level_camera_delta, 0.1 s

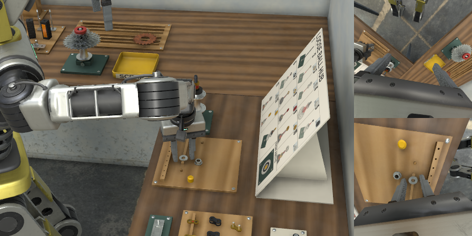R -13 1028 1213, 0 100 0, -98 0 -18, 34. L -222 722 1439, 0 100 0, -37 0 93, 110. Base. Camera 1046, -2 60 80, 100 3 0

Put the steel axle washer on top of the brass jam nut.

R500500500500500500485 B500500500
